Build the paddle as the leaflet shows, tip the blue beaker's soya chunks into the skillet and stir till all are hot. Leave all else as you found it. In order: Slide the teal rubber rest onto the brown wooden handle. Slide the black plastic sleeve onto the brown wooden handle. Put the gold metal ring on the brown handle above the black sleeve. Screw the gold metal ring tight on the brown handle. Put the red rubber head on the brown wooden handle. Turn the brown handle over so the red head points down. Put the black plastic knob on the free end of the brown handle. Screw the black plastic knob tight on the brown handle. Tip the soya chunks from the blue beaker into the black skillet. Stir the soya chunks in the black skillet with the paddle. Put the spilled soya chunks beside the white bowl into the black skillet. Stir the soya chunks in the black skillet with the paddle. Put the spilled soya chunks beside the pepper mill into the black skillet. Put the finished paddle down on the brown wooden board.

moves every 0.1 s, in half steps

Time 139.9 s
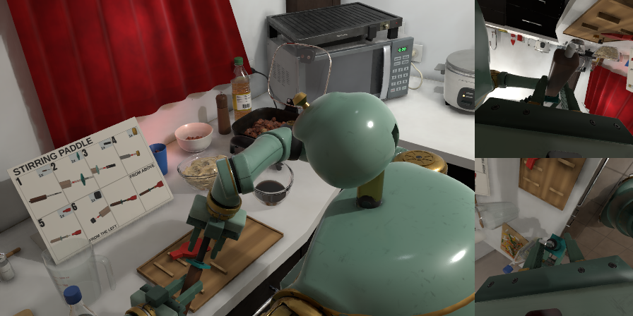C530 R465668441460591508591541491040e522635499 L461681434562512578422500562026e454689325

hold
R508484498
R520458496
R528436496
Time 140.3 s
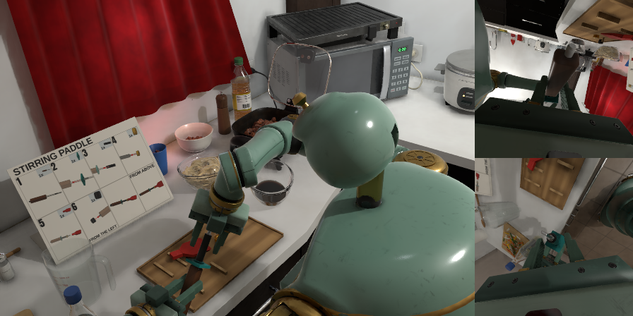C530 R467662441460591508591541491040e522631500 L461681434562512578422500562026e454689325

R532424497
R526420514498506498500e522434512
R517420540494512494500e532444517
R507438566492516492500e543462529
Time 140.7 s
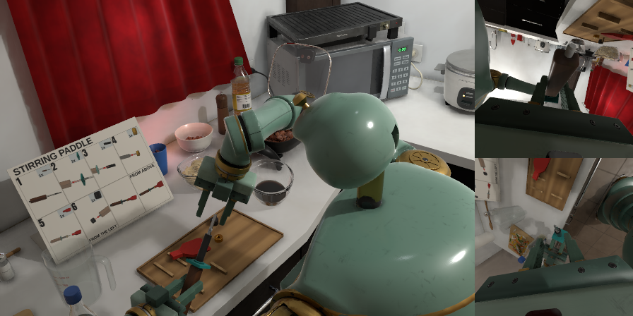C530 R472646446462592508591539484040e527617502 L461681433562512578422500562026e454689325

R501466584490520490500e547488535
R500508588490518488500e543520537
R497546582492516488500e535548535
R497572572494512490500e524568528
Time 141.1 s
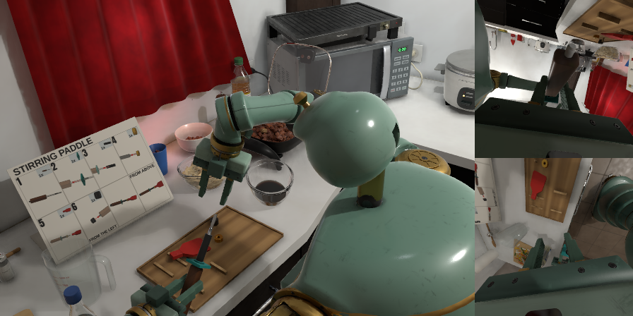C530 R472650464471596505591529470040e536620510 L461681434562512578422500562026e454688325

R495584564496510492500
R497588558498506492500
R497590554498506492500
R497590552498504492504
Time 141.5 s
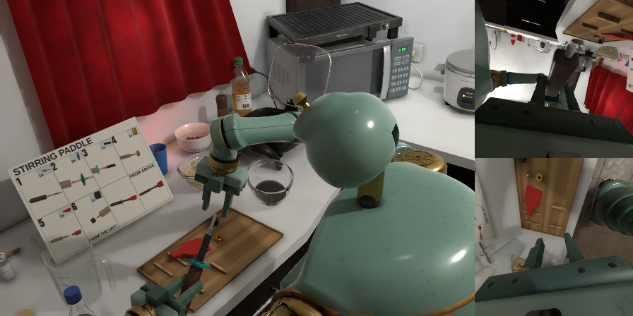C530 R471670477477597504591523465040e541636514 L461681434562512578422500562026e454689325

R495592550498504492500
R495590552498504492500e518568498
R495588552498502492497e516566494
R495586556498500490500
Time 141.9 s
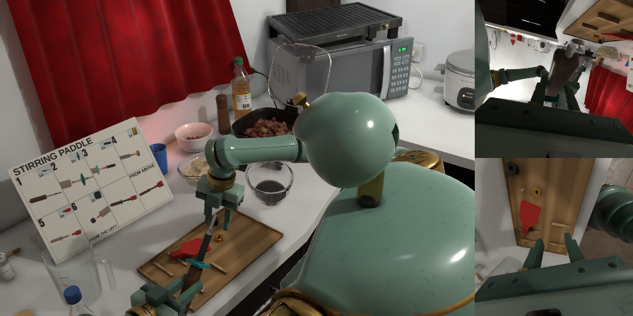C530 R470690488484599502592515463041e545650513 L461681434562512578422500562026e454689325

R493584562498500488500
R489570570500498488500
R487554580500496486500
R489532578500496486500
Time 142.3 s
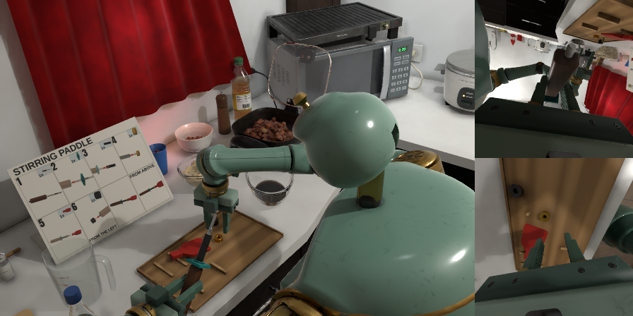C530 R468703502494600500593506464041e544657511 L461681434561512578422500562026e454689325

R489514566502496488504
R493500544502496492500
R496494520502498498497
R498494504502500500500
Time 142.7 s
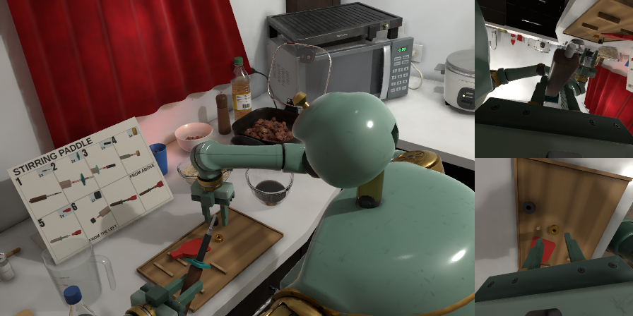C530 R467705512501600500594499466042e539656509 L461681434562512578422500562026e454689325

hold
hold
hold
hold
R500526496
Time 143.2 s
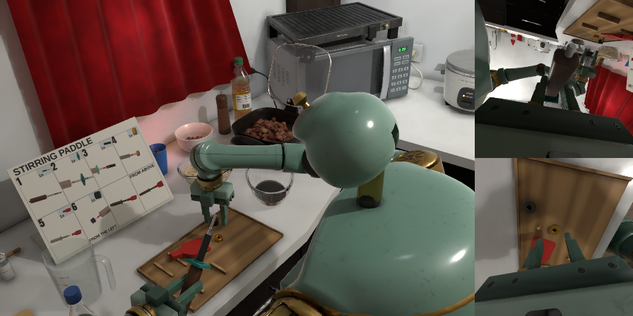C530 R466705512501600500594499466042e539656509 L461681434562512578422500562026e454689325

R500552494498500500500
R502556496
R502542498
R502536498
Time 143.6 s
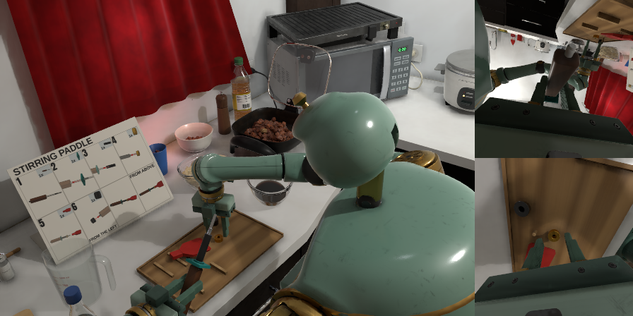C530 R466715511501600499594499466042e539661506 L461681434562512578422500562026e454689325

R500532498
R500520500
hold
hold
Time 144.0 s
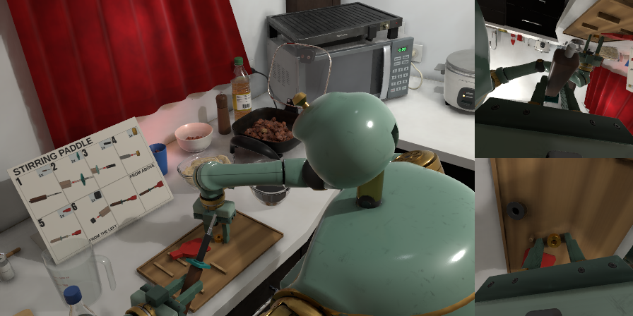C530 R466720511501600499594499466042e539663505 L461681434562512578422500562026e454689325

R500498500500500502460
R500500500500500500460
R502500498500500500460
hold
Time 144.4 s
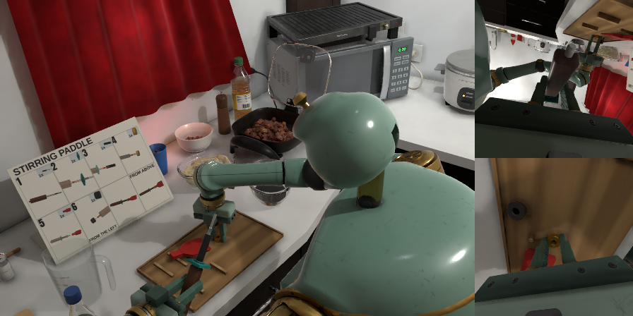C530 R466720511501600499594499466022e539663505 L461681434562512578422500562026e454689325

hold
hold
R500472496500498500500
R502444490498496504500
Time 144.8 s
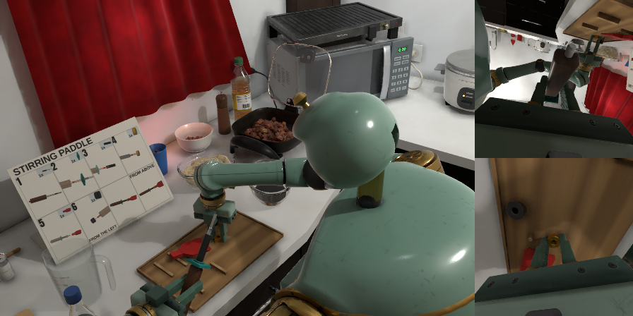C530 R467720511501600499594499466022e540663506 L461681434562512578422500562026e454689325

R506428474492490512500
R507424456486484518500
R509424442484480520500
R511424436482478522500
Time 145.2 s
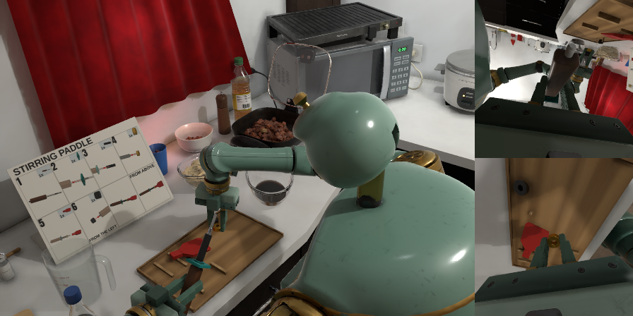C530 R468702502489599492597509476022e546659511 L461681434562512578422500562026e454689325

R511426436482476524500
R511428438484476522500
R511430440486476522500
R511428440486476522500
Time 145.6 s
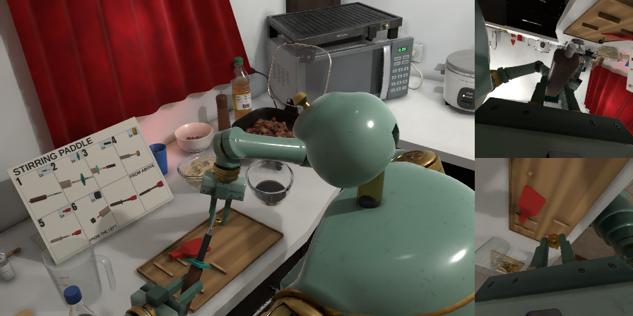C530 R470687489474594478597524492022e553657514 L461681434562512578422500562026e454689325

R513426438488474522500e510500504
R513424436488472522500
R513424436490470522500
R513424438492472522500
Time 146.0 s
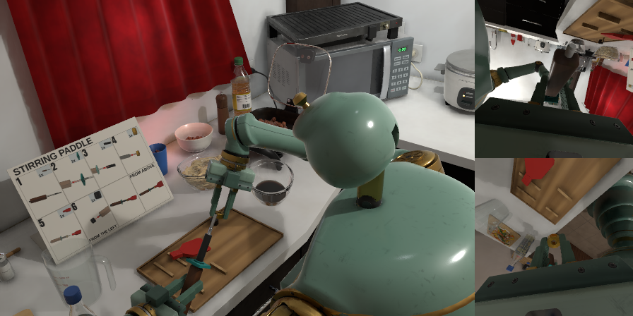C530 R472673478466588467592538506022e554656515 L461681434562512578422500562026e454689325

R513426438494472520500
R513426438496472520500
R515424438496470520500
R515426440498470520500
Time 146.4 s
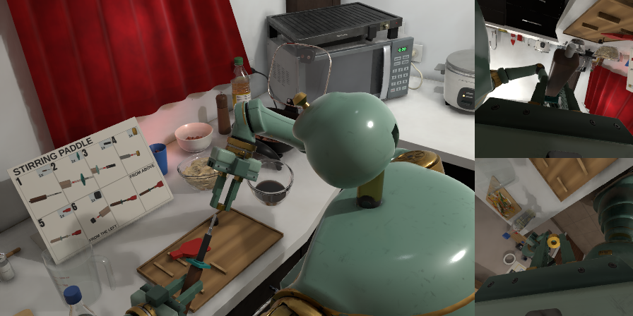C530 R475655463461580455580554525022e551652515 L461681434562512578422500562026e454689325

R513436448498474516500
R511452460498482512500
R506474478500490508500
R502490494
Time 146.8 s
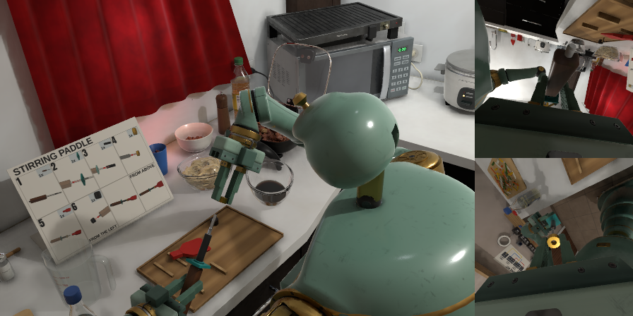C530 R477645454460576449571561536022e547648515 L461681434562512578422500562026e454689325

hold
hold
hold
hold
R494514490496496498500e490520490
